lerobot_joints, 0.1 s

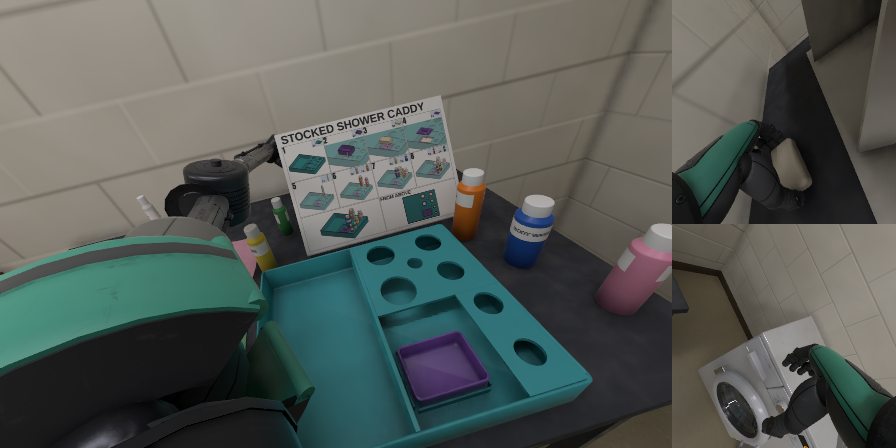R joints 80 67 -43 122 59 -100 36, 508 -305 186, 0 -26 -97, 100 -1 0, 82, tips 15 -2 124, 21 95 125, 3 95 125, -13 95 121, -27 96 106. L joints 102 74 -108 28 144 -59 -70, 494 736 20, 8 6 -100, -99 14 -7, 75, tips 16 -2 125, 21 -92 126, 4 -92 125, -13 -92 121, -27 -90 109. Torso joints 169. Base. Head 54 29. Camera 151 74 407, 39 71 -58, 79 -58 -18
{"right_j1.pos": 80.2, "right_j2.pos": 67.4, "right_j3.pos": -43.0, "right_j4.pos": 122.0, "right_j5.pos": 58.8, "right_j6.pos": -99.6, "right_j7.pos": 35.9, "right_grip.pos": 85, "right_thumb_x.pos": 15.4, "right_thumb_y.pos": -1.9, "right_thumb_z.pos": 124.2, "right_index_x.pos": 21.0, "right_index_y.pos": 94.7, "right_index_z.pos": 125.3, "right_middle_x.pos": 3.5, "right_middle_y.pos": 94.6, "right_middle_z.pos": 125.3, "right_ring_x.pos": -12.6, "right_ring_y.pos": 95.3, "right_ring_z.pos": 121.3, "right_little_x.pos": -27.3, "right_little_y.pos": 96.2, "right_little_z.pos": 106.2, "left_j1.pos": 102.4, "left_j2.pos": 74.1, "left_j3.pos": -108.5, "left_j4.pos": 27.5, "left_j5.pos": 143.7, "left_j6.pos": -58.6, "left_j7.pos": -70.4, "left_grip.pos": 78, "left_thumb_x.pos": 15.9, "left_thumb_y.pos": -2.3, "left_thumb_z.pos": 124.6, "left_index_x.pos": 21.0, "left_index_y.pos": -92.3, "left_index_z.pos": 125.8, "left_middle_x.pos": 4.0, "left_middle_y.pos": -92.5, "left_middle_z.pos": 125.3, "left_ring_x.pos": -12.7, "left_ring_y.pos": -92.2, "left_ring_z.pos": 121.3, "left_little_x.pos": -27.1, "left_little_y.pos": -89.6, "left_little_z.pos": 109.0, "t1.pos": 169.5, "forward.pos": 0.0, "left.pos": 0.0, "turn_left.pos": 0.0, "pan.pos": 54.4, "tilt.pos": 28.6}

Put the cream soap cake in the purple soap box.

{"right_j1.pos": 80.2, "right_j2.pos": 67.5, "right_j3.pos": -43.0, "right_j4.pos": 122.1, "right_j5.pos": 58.8, "right_j6.pos": -99.5, "right_j7.pos": 35.9, "right_grip.pos": 85, "right_thumb_x.pos": 15.3, "right_thumb_y.pos": -1.6, "right_thumb_z.pos": 124.2, "right_index_x.pos": 21.0, "right_index_y.pos": 95.5, "right_index_z.pos": 125.2, "right_middle_x.pos": 3.5, "right_middle_y.pos": 93.9, "right_middle_z.pos": 125.3, "right_ring_x.pos": -12.6, "right_ring_y.pos": 95.5, "right_ring_z.pos": 121.2, "right_little_x.pos": -27.2, "right_little_y.pos": 96.4, "right_little_z.pos": 106.1, "left_j1.pos": 104.4, "left_j2.pos": 75.4, "left_j3.pos": -108.5, "left_j4.pos": 29.0, "left_j5.pos": 141.7, "left_j6.pos": -59.1, "left_j7.pos": -69.6, "left_grip.pos": 63, "left_thumb_x.pos": 15.7, "left_thumb_y.pos": -22.8, "left_thumb_z.pos": 123.8, "left_index_x.pos": 20.9, "left_index_y.pos": -81.4, "left_index_z.pos": 126.6, "left_middle_x.pos": 4.1, "left_middle_y.pos": -86.8, "left_middle_z.pos": 125.3, "left_ring_x.pos": -12.4, "left_ring_y.pos": -89.0, "left_ring_z.pos": 121.5, "left_little_x.pos": -27.1, "left_little_y.pos": -89.7, "left_little_z.pos": 109.3, "t1.pos": 169.5, "forward.pos": 0.0, "left.pos": 0.1, "turn_left.pos": 0.0, "pan.pos": 54.3, "tilt.pos": 28.6}
